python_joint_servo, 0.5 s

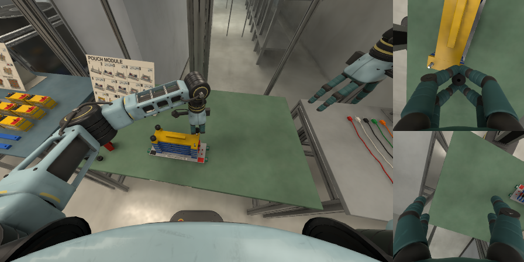R joints 90 73 -65 90 -90 115 92, 449 -441 340, 0 0 -100, -25 97 0, 112, tips 19 -66 131, 19 66 131, -19 66 131, -19 -66 131. L joints 73 14 -77 88 -107 97 78, 462 -2 159, 0 0 -100, 99 13 0, 0, tips 19 6 130, 19 -5 131, -19 -6 131, -19 5 131. Torso joints 782. Base. Head 0 54. Camera 127 -2 622, 58 0 -81, 0 -100 0
right.servo_j([1.574, 1.278, -1.136, 1.572, -1.573, 2.006, 1.613])
right.gripper.move(0.112)
right.move_thumb(0.019, -0.066, 0.131)
right.move_index(0.019, 0.066, 0.131)
right.move_middle(-0.019, 0.066, 0.131)
right.move_ring(-0.019, -0.066, 0.131)
left.servo_j([1.281, 0.247, -1.351, 1.530, -1.862, 1.696, 1.363])
left.gripper.move(0.000)
left.move_thumb(0.019, 0.006, 0.130)
left.move_index(0.019, -0.005, 0.131)
left.move_middle(-0.019, -0.006, 0.131)
left.move_ring(-0.019, 0.005, 0.131)
torso.move(0.782)
base.move(0.000, 0.000, 0.000)
head.move(0.002, 0.950)

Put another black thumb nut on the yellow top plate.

left.servo_j([1.261, 0.248, -1.368, 1.525, -1.881, 1.671, 1.359])
left.move_thumb(0.019, -0.001, 0.127)
left.move_index(0.019, 0.007, 0.125)
left.move_middle(-0.019, 0.006, 0.125)
left.move_ring(-0.019, -0.006, 0.125)
